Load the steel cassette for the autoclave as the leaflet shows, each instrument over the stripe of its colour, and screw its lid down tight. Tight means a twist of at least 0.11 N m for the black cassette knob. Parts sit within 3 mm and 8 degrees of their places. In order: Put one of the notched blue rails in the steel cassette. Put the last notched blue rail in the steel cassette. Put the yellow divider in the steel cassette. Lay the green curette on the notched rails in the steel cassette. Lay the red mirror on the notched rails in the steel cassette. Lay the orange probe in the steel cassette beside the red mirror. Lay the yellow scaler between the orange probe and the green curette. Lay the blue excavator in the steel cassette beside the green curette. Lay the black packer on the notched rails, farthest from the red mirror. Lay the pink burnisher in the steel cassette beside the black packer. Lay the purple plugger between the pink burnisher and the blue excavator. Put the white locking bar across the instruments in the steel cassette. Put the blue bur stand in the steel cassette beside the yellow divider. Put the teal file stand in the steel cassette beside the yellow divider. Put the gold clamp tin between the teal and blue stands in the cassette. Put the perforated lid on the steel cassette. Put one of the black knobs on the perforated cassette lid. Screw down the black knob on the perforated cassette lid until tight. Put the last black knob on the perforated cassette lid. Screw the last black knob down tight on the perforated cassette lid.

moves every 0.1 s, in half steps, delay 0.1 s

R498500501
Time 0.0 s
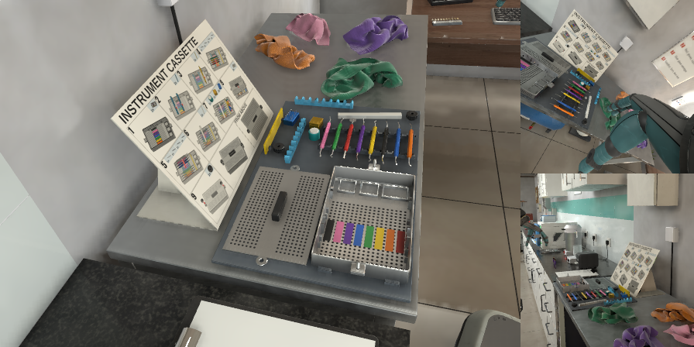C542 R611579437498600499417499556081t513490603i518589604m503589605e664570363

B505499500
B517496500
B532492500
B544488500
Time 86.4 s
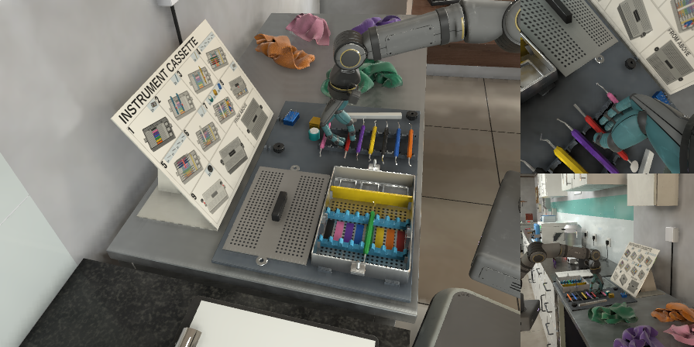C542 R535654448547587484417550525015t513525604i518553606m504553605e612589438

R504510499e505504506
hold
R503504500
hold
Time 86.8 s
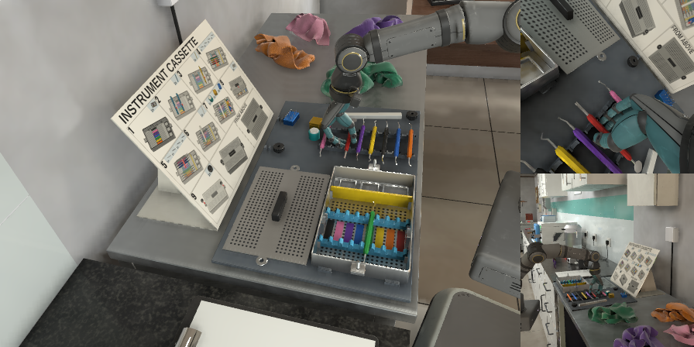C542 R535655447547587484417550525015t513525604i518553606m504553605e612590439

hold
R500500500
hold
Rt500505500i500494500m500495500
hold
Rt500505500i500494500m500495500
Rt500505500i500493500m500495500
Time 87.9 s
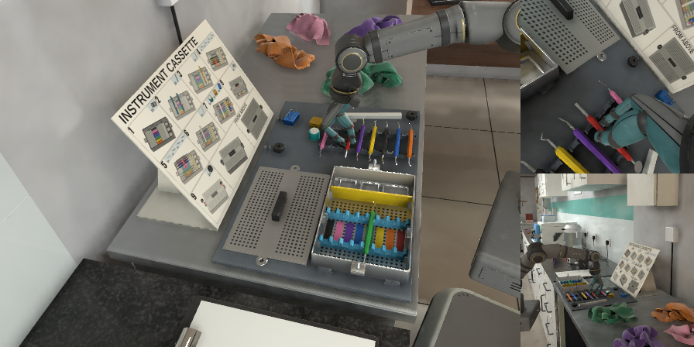C542 R535655447547587484417550525005t513529605i518545606m504547605e613590439

Rt502519493i499489495m500494498
hold
Rt502515495m500494498
Ri500489495
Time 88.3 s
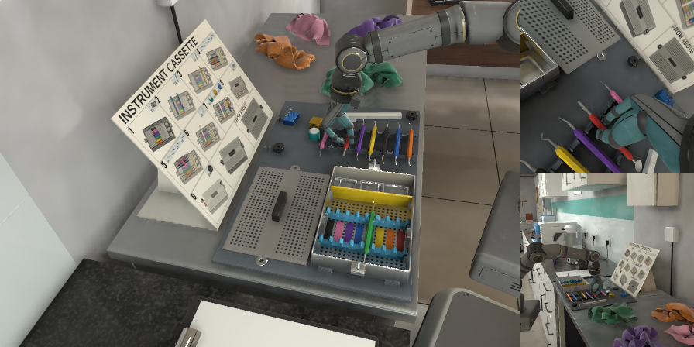C542 R536655447547587484417550525001t513532604i517545606m503547605e613590439

hold
hold
R500492500
R500484500t502511495
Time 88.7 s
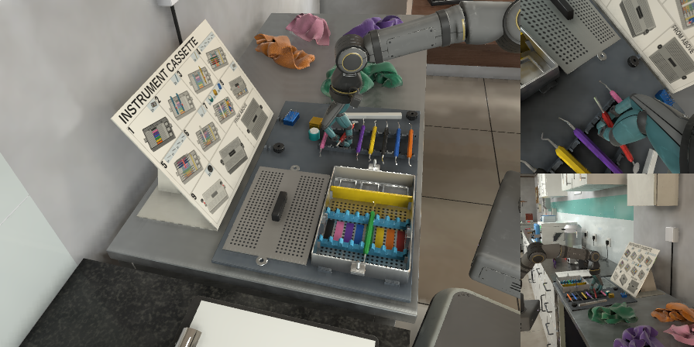C542 R536655447547587484417550525000t512537603i519542604m503543603e613590439

R502470499
R503460495
R503448479
R504442462
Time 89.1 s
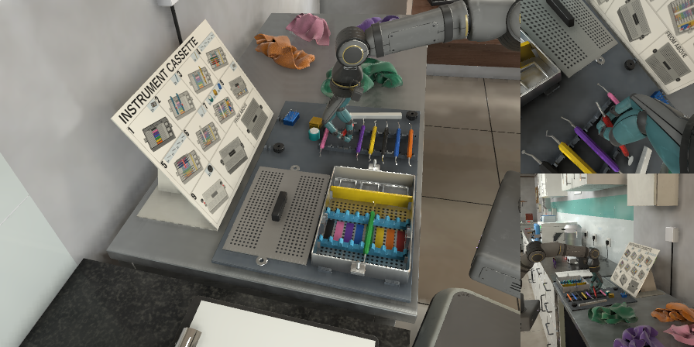C542 R536650447547587484417550525000t512538602i519542604m503543603e613589438

R506448442
R500502503
R498520523
hold
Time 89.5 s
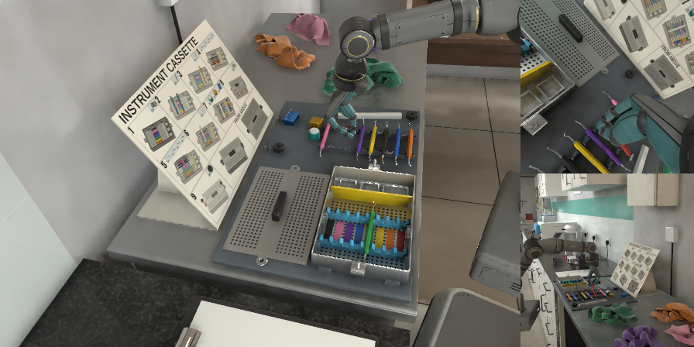C542 R536645442547587484417549525000t512538602i519542604m503543603e614585434

hold
hold
hold
R500500500501500504500
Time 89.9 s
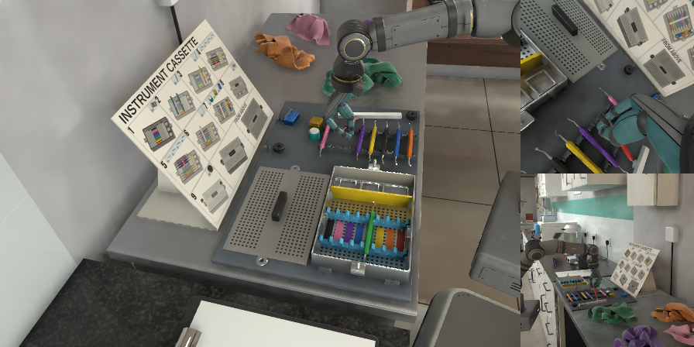C542 R536647444547587484417550525000t512538602i519542604m503543603e614587436

R502504499503500510500
R502506496506500516500
R502508493506500519500
R502506493506500519500
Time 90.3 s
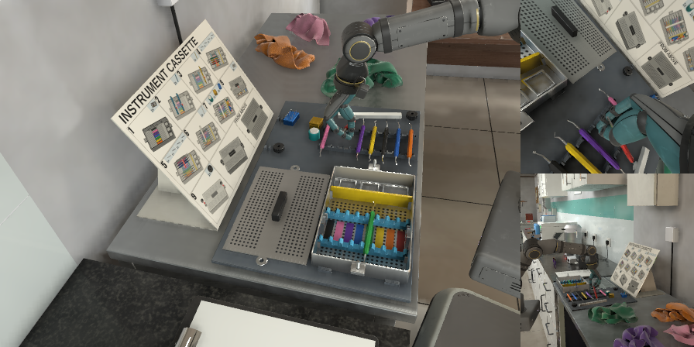C542 R536648444542590486414544526000t512538602i519542604m503543603e616585435

R500508494506498519500
R500508494506498519500
R500508494506500519500
R500508494504500520500
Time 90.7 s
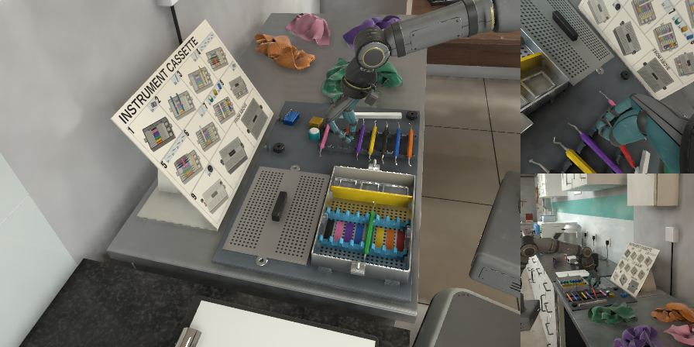C542 R536649443531594489410533527000t512538602i519542604m503543603e621582433

R500508494504500520500
R500508494506500519500e527486488
R500508494506500519500
R500508494504500517500
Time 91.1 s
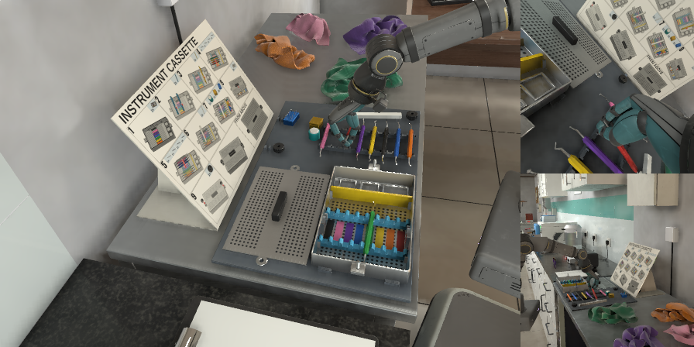C542 R535651442520598492406522528000t512538602i519542604m503543603e625579430

R500506494505500515500
R501504492503500513500
R499502490505500512500
R499502490502500512500
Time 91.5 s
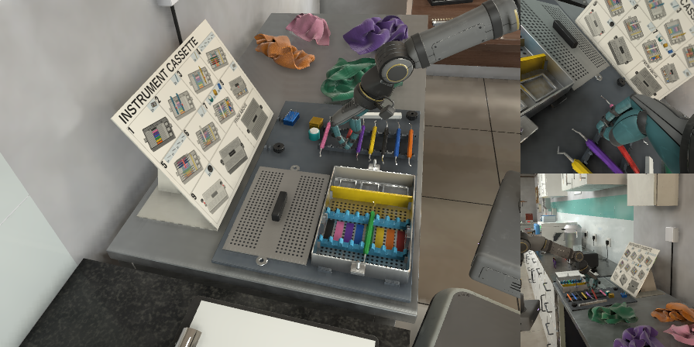C542 R535652441512599494405513528000t512538602i519542604m503543603e628577428

R499502490502500512500
R499502493502500509500
hold
hold
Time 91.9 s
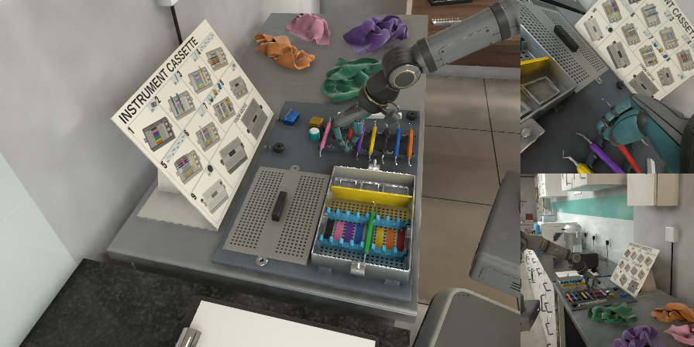C542 R535652439506600496404507528000t512538602i519542604m503543603e630575425

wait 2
R500500500500500503500
R500502497501500504500
R500502497502500506500
R500504494502500506500
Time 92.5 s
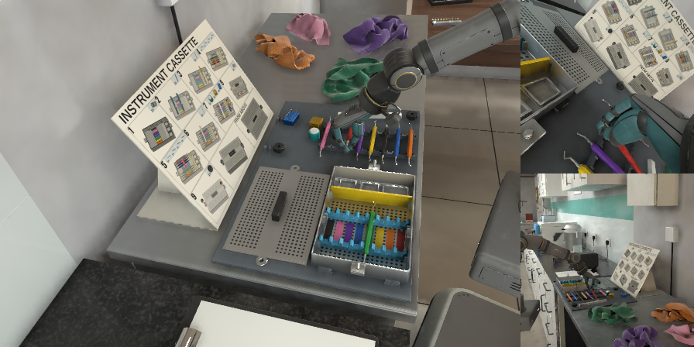C542 R535653439504600496404505528000t512538602i519542604m503543603e630575424

R500504494501500507500
R498504494501500507500
R499506496501500507500
R499506498
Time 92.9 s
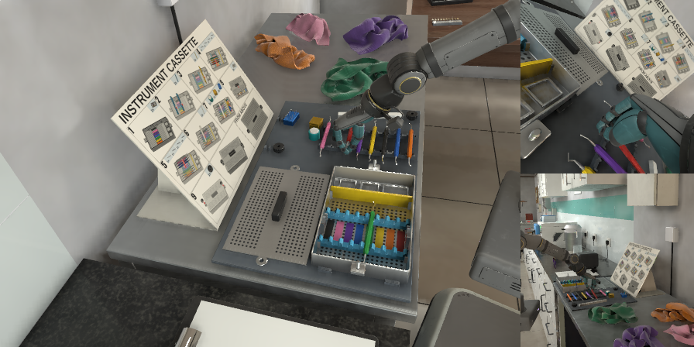C542 R535653438500600497404501528000t512538602i519542604m503543603e630574422

R498506501
R498506501
R498508501
R500508500
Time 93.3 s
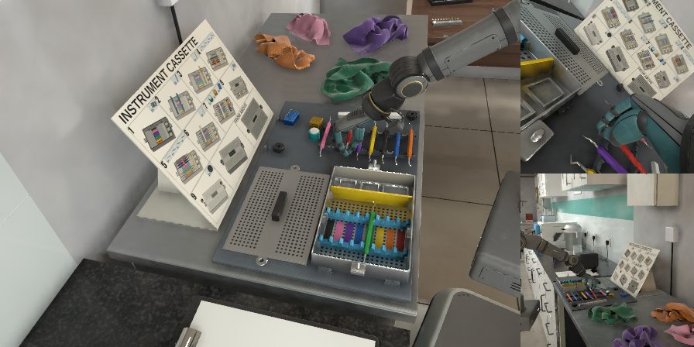C542 R534654437498600498404499528000t512538602i519542604m503543603e630574421

R500508500
R498506501
R498506501
R498506501
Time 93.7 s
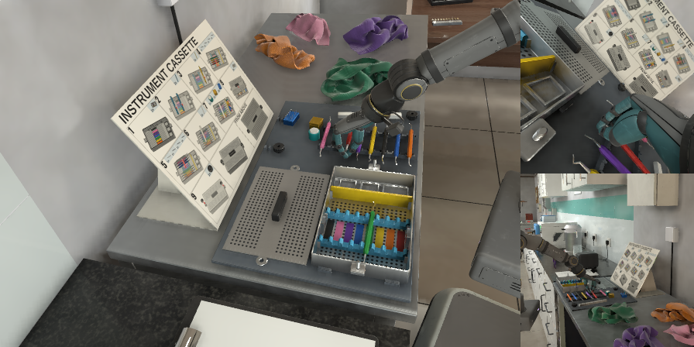C542 R534656437498600498404499528000t512538602i519542604m503543603e629574421

R500506500
hold
hold
hold
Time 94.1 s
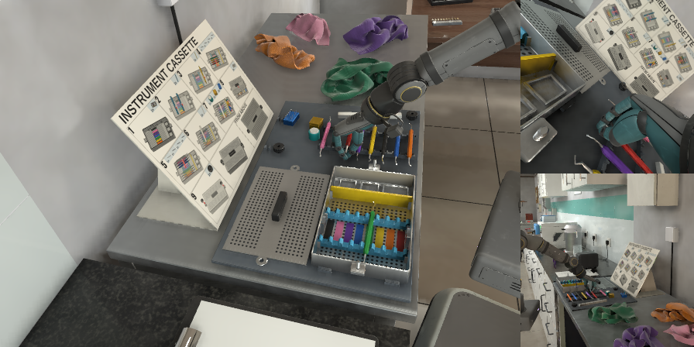C542 R534657437498600498404499528000t512538602i519542604m503543603e629574421

R496498501t502509497i498492497
R494498502t502503499i499497499m500502501
R494498502t501493501i500505500m500507501
Rt501489502i500510501m500510502
R498490501m500508501
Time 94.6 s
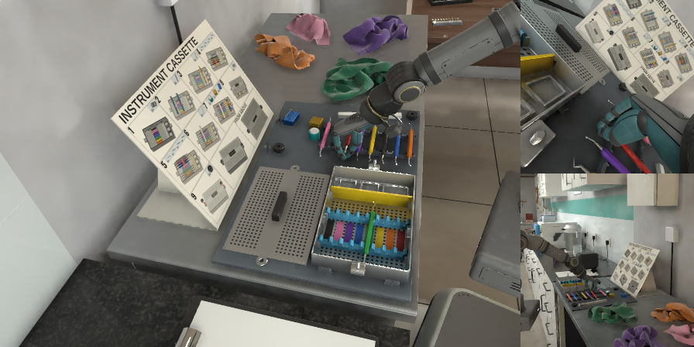C542 R533657437498600498404499528000t512536603i518543605m503545604e628574422

R498482501t500493501
R498474501
R498472501
hold
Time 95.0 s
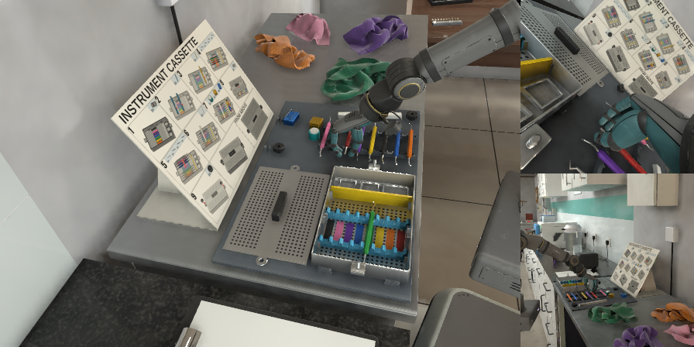C542 R533654437498600498404499528014t513526604i518552606m503553605e629574422

R500490500
hold
R500498500
hold
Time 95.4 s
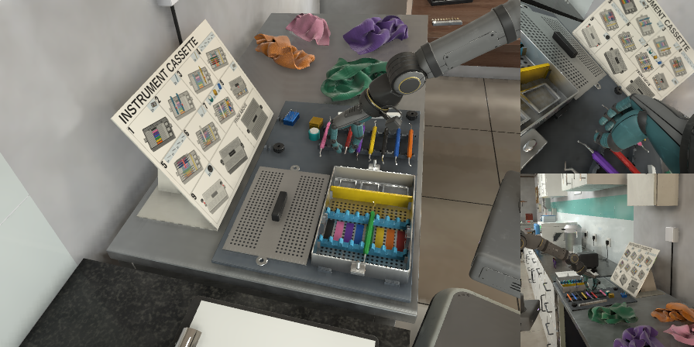C542 R533652437498600498404499528014t513526604i518553606m503553605e630574421

hold
R499498508498500494500
R499494517497500487500
R498492525496500480500
R500492531494500474500
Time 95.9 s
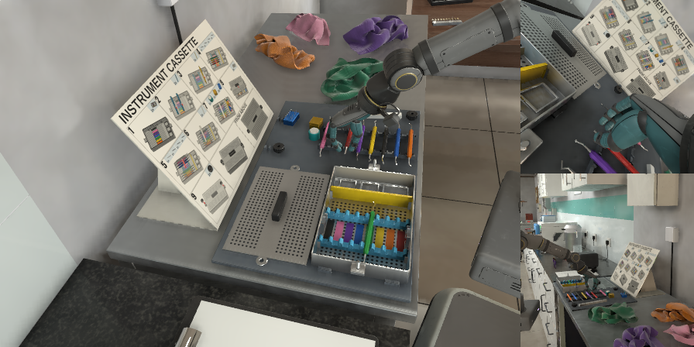C542 R533651439503600497404503528014t513526604i518553606m503553605e629574423

R502490533491500471500
R500490534490500469500
R499494535490500469500
R499498535493500470500
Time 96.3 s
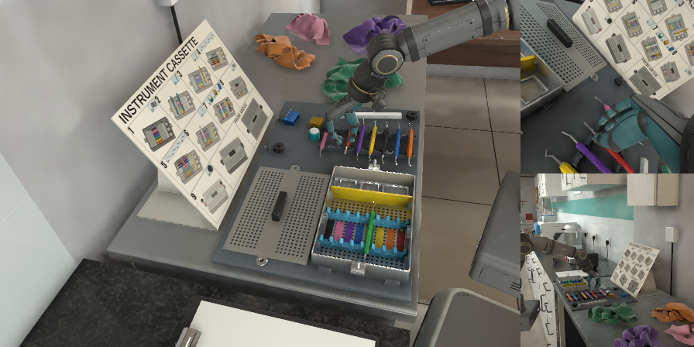C542 R533650444519598492406521528014t513526604i518553606m503553605e625579430

R497502537493502470500
R497504537493502470500
R499504533492502475500
R501504526494500481500
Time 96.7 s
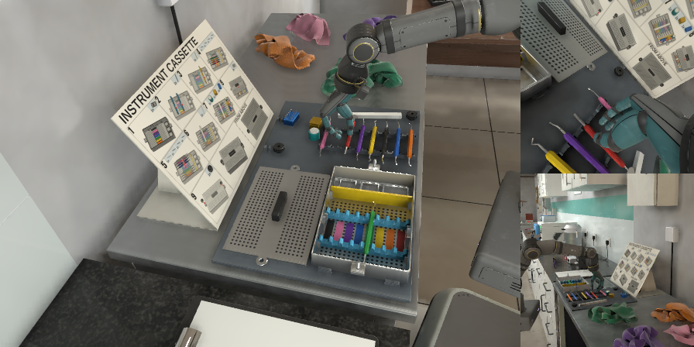C542 R533650450536592487412538527014t513526604i518553606m503553605e618585436

hold
R501502507
R500500503500500497500
hold
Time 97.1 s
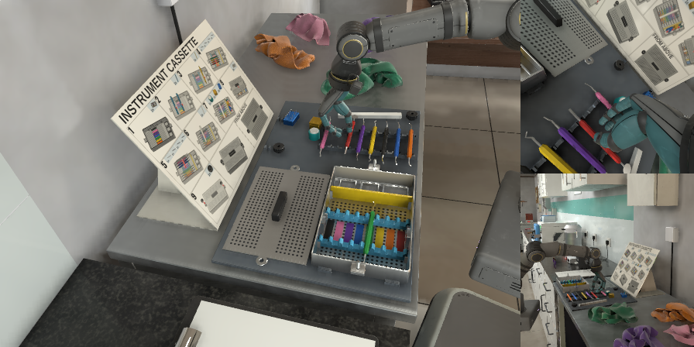C542 R534650452542590485414544526014t513526604i518553606m503553605e613588438

hold
hold
R503500500
R504502499
R504504499
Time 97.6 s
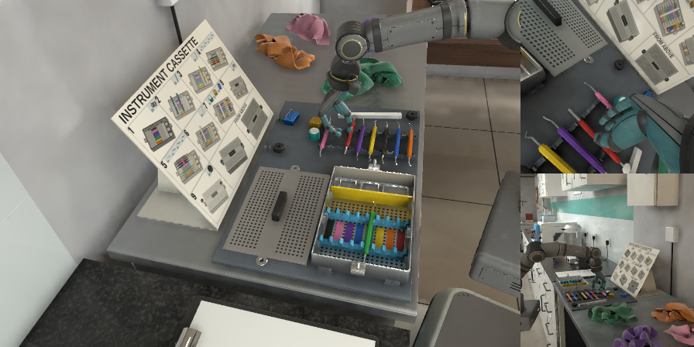C542 R534650452543589485415545526014t513526604i518553606m503553605e613589438

R504506499
R504506499
R506506498
R506508498
